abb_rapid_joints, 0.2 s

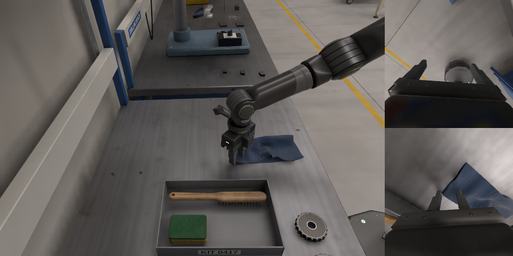R joints 34 40 31 37 -76 60, 525 -586 923, 0 0 -100, -100 -3 0, 36. L joints 44 9 55 10 -97 5, 641 234 995, 0 0 -100, 0 -100 0, 110. Torso joints 924. Camera 1010 -242 1547, -50 -57 -65, -72 69 -5
T_ROB_R: MoveAbsJ [33.5,40.4,31.4,36.6,-75.5,60.3], vmax, fine, tool0;
T_ROB_R: g_MoveTo 35.9;
T_ROB_L: MoveAbsJ [43.6,8.5,54.6,10.1,-97.0,5.4], vmax, fine, tool0;
T_ROB_L: g_MoveTo 110.0;
Set_torso [924.0];

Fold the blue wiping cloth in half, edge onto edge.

T_ROB_R: MoveAbsJ [33.5,40.5,31.7,36.6,-75.8,60.4], vmax, fine, tool0;
T_ROB_R: g_MoveTo 35.8;
